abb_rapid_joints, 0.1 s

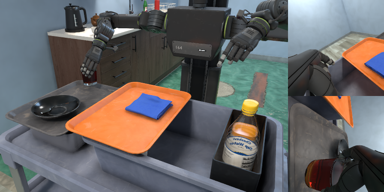R joints 120 94 -124 132 52 -54 6, 451 -365 939, 28 -41 -87, 82 57 0, 59, tips 14 4 105, 18 76 105, 4 76 105, -10 73 102, -23 76 91. L joints 93 74 -74 120 86 -58 45, 500 220 1085, 11 -37 -92, -97 16 -18, 60, tips 13 10 103, 13 -87 104, 5 -37 62, -8 -34 56, -18 -32 50. Torso joints 664. Camera 1193 320 1291, -79 -43 -43, -48 88 0
T_ROB_R: MoveAbsJ [120.0,93.8,-124.5,132.4,52.0,-53.7,5.9], vmax, fine, tool0;
T_ROB_R: g_MoveTo 59.1;
T_ROB_R: Set_thumb [13.8,4.3,105.2];
T_ROB_R: Set_index [18.1,75.7,105.4];
T_ROB_R: Set_middle [3.8,76.3,105.0];
T_ROB_R: Set_ring [-10.5,73.5,102.3];
T_ROB_R: Set_little [-23.2,75.5,91.4];
T_ROB_L: MoveAbsJ [93.5,74.4,-73.5,120.1,85.5,-57.9,45.3], vmax, fine, tool0;
T_ROB_L: g_MoveTo 59.8;
T_ROB_L: Set_thumb [12.8,10.4,103.1];
T_ROB_L: Set_index [13.1,-87.5,104.4];
T_ROB_L: Set_middle [5.4,-36.5,62.4];
T_ROB_L: Set_ring [-8.1,-33.7,55.7];
T_ROB_L: Set_little [-18.3,-32.5,49.8];
Set_torso [664.0];

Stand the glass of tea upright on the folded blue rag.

T_ROB_R: MoveAbsJ [121.5,93.9,-121.7,132.7,55.8,-56.5,3.8], vmax, fine, tool0;
T_ROB_R: g_MoveTo 44.5;
T_ROB_R: Set_thumb [12.1,30.3,102.2];
T_ROB_R: Set_index [17.4,60.2,104.6];
T_ROB_R: Set_middle [4.1,68.8,104.1];
T_ROB_R: Set_ring [-10.4,70.6,102.3];
T_ROB_R: Set_little [-23.2,74.3,91.9];
T_ROB_L: Set_thumb [12.6,9.9,103.6];
T_ROB_L: Set_index [13.1,-89.0,104.3];
T_ROB_L: Set_middle [5.4,-36.6,61.8];
T_ROB_L: Set_ring [-8.9,-34.2,55.2];
T_ROB_L: Set_little [-18.1,-32.9,49.6];
